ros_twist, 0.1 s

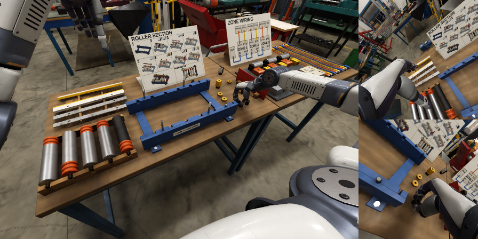R 520 -577 45, 0 0 -100, 100 0 0, 12, tips 14 32 124, 23 58 125, 6 60 125, -11 43 56, -22 41 51. L 623 -51 391, 0 0 -100, -100 0 0, 96, tips 15 12 123, 21 -106 124, 4 -106 125, -13 -107 122, -28 -104 102. Base. Camera 121 -37 545, 61 -31 -72, -45 -89 0

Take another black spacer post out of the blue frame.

right_twist: {linear: {x: -0.002, y: 0.004, z: -0.010}, angular: {x: 0.00, y: 0.00, z: 0.00}}
right_gripper: {position: 0.000}
right_thumb: {thumb_x: 0.000, thumb_y: 0.000, thumb_z: 0.000}
right_index: {index_x: 0.000, index_y: 0.000, index_z: 0.000}
right_middle: {middle_x: 0.000, middle_y: 0.000, middle_z: 0.000}
right_ring: {ring_x: 0.000, ring_y: 0.000, ring_z: 0.000}
right_little: {little_x: 0.000, little_y: 0.000, little_z: 0.000}
left_twist: {linear: {x: 0.000, y: 0.000, z: 0.000}, angular: {x: 0.00, y: 0.00, z: 0.00}}
left_gripper: {position: 0.096}
left_thumb: {thumb_x: 0.000, thumb_y: 0.000, thumb_z: 0.000}
left_index: {index_x: 0.000, index_y: 0.000, index_z: 0.000}
left_middle: {middle_x: 0.000, middle_y: 0.000, middle_z: 0.000}
left_ring: {ring_x: 0.000, ring_y: 0.000, ring_z: 0.000}
left_little: {little_x: 0.000, little_y: 0.000, little_z: 0.000}
cmd_vel: {linear: {x: 0.000, y: 0.000}, angular: {z: 0.00}}
